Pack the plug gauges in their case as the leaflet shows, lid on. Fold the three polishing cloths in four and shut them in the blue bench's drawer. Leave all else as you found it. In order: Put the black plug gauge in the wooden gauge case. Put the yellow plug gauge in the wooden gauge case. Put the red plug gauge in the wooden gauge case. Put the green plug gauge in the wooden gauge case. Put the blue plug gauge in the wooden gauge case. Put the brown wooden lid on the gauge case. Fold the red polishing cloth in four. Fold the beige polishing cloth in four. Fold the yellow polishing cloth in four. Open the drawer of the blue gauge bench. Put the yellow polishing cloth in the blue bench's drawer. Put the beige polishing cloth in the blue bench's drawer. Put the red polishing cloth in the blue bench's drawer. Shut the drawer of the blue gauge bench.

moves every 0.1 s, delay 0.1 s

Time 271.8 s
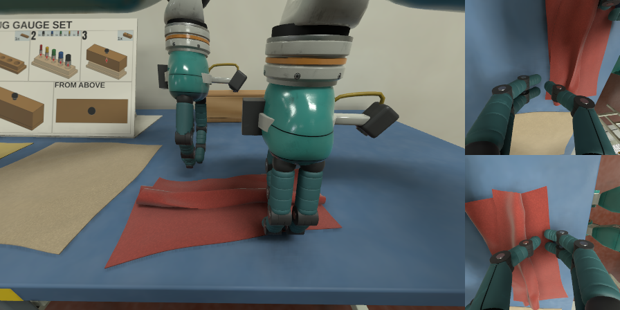C529 R516542288500600500500500400005t500488645i512511646m488511647e591485284 L488535311500598480501480402005t500512646i512490647m488490647e422484287 E500529

L500509482
Rm500500501 L500506491
hold
hold
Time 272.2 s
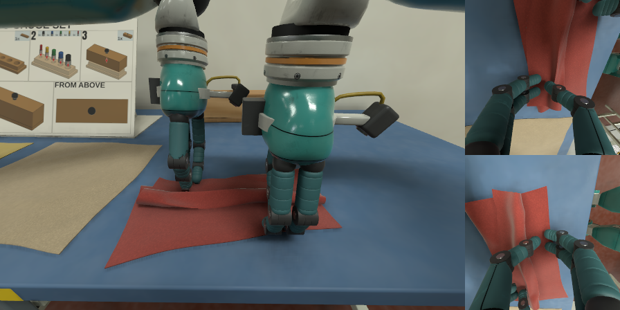C529 R516542288500600500500500400005t500488645i512511647m488511647e591485284 L488538304500598479501479402005t500512646i512490647m488490647e420486286 E500529

R501503500
Rm500501500 L500501500
L500502500
L500502500
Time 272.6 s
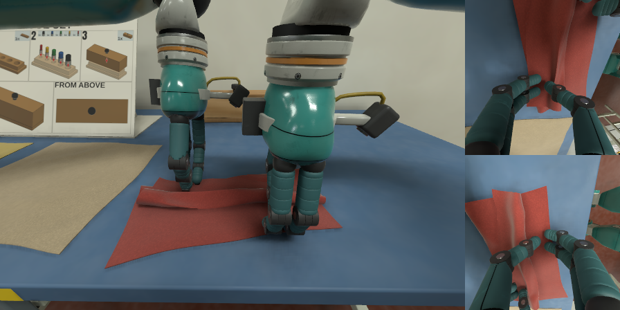C529 R516542288500600500500500400005t500488645i512511647m488510647e591485284 L488538304500598479501479402005t500512646i512490647m488490647e420486286 E500529

R500502500 L500502500
L500503500
L500503501500501500500
R501503500i500502501 L500502501
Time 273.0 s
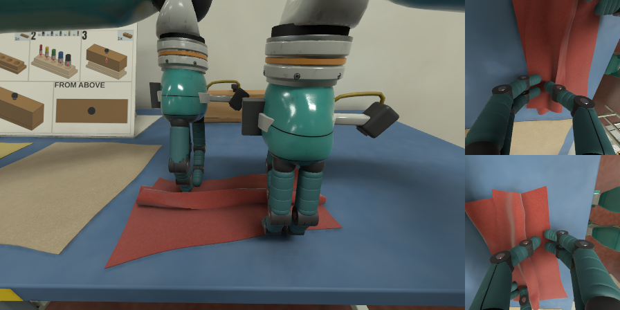C529 R516542288500600500500500400005t500488645i512511646m488510646e591485284 L488539304500598479500479402005t500512646i512490647m488490647e420487285 E500529

Ri500502502m500502501 L500503500i500499500
Li500498500
Ri500502502 L500500500
Li500497501
hold
Ri500502501
Li500497501
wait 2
L500501503
